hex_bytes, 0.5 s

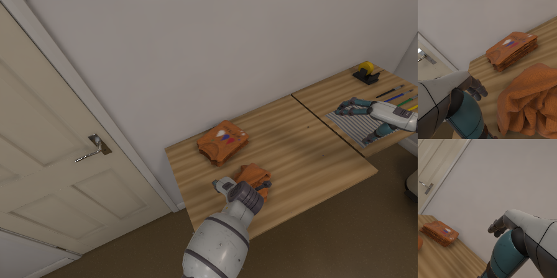R 419 631 514, -39 82 42, -56 -57 60, 119, tips 21 -14 152, 30 130 154, 6 130 154. L -45 841 366, 0 100 0, 62 0 -78, 106, tips 22 5 154, 30 -120 155, 6 -121 154. Base. Camera 1734, -13 77 63, 99 16 0

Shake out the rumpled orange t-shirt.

80080080080080080000080080080080080080080080080088D7E0A9E7FF7FF80D1C8800800800800800800800800800800800800
